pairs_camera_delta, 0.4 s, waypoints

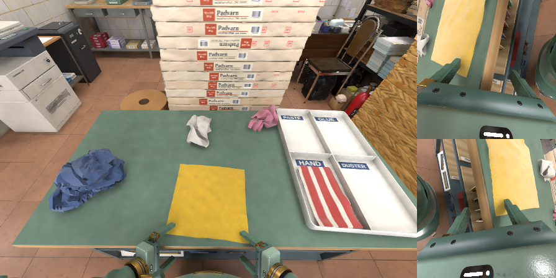R 117 355 559, -50 -6 86, 1 -100 -6, 76. L -127 353 577, 51 -5 86, 0 100 6, 110. Base. Head 0 48. Camera 1457, 0 -67 -74

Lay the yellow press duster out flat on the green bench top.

R: position x=+2 y=+6 z=-5 rotation rx=-1.5 ry=+0.4 rz=+0.0 grip=-11 | L: position x=+0 y=+5 z=-10 rotation rx=-1.7 ry=-0.3 rz=+0.0 grip=-24 | base forward=+0 left=+0 turn_left=+0.0 | head pan=-0.7 tilt=-0.1
